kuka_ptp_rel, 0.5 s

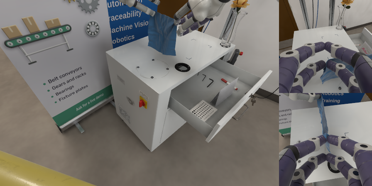R joints 113 19 -103 75 -73 48 -83, 939 39 1106, 45 50 -74, 74 -67 0, 0, tips 29 -7 235, 29 16 235, -29 11 236, -29 -8 236. L joints 119 31 -126 65 -19 31 -139, 1073 217 1151, 60 -64 -48, -73 -68 -2, 0, tips 30 7 235, 29 -12 236, -29 -11 236, -29 14 235. Torso joints 534. Camera 149 24 1401, 67 20 -71, 29 -96 0

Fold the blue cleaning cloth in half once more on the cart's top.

R: PTP_REL {A1 4.46, A2 -1.44, A3 -1.93, A4 7.23, A5 0.75, A6 4.93, A7 7.35}
R: GRIP(0.5)
L: PTP_REL {A1 2.89, A2 6.20, A3 2.12, A4 7.77, A5 -8.47, A6 8.49, A7 2.30}
